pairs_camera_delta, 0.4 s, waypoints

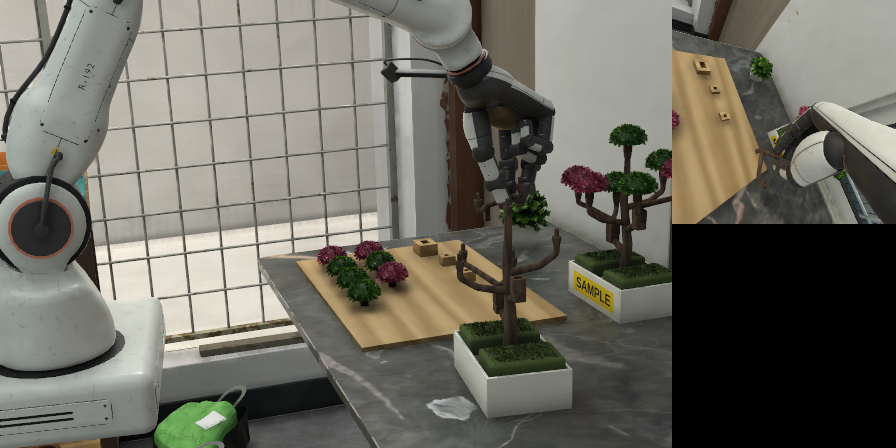R 257 -43 1418, 15 99 5, 70 -14 70, 2, tips 21 53 176, 34 77 178, 9 77 177, -15 60 79, -31 60 72. Base. Camera 544, -6 -96 -27

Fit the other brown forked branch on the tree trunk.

position x=+35 y=-18 z=-150 rotation rx=-2.4 ry=+3.4 rz=-0.7 grip=-2 thumb thumb_x=+1 thumb_y=+12 thumb_z=-4 index index_x=-2 index_y=-7 index_z=-3 middle middle_x=+0 middle_y=-5 middle_z=-3 ring ring_x=+0 ring_y=+0 ring_z=+0 little little_x=+1 little_y=+0 little_z=+0
